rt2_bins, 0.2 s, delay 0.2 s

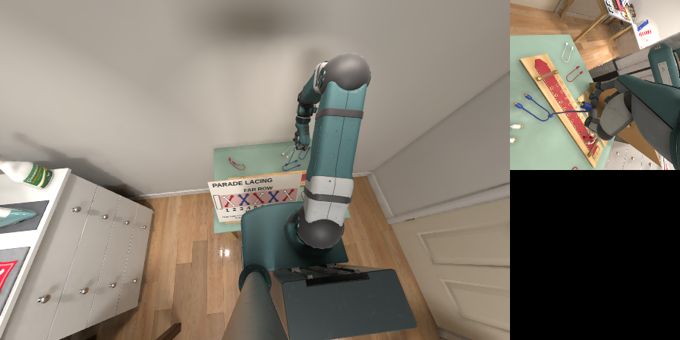R 473 -85 253, 7 29 -95, -97 -20 -13, 0, tips 20 38 107, 24 50 107, 7 45 63. Base. Head -6 63. Camera 3 167 965, 45 -4 -89, -10 -100 0

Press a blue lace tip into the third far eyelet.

0 111 117 129 146 144 129 255 128 128 128 128 128 128 128 128 128 128 128 128 128 128
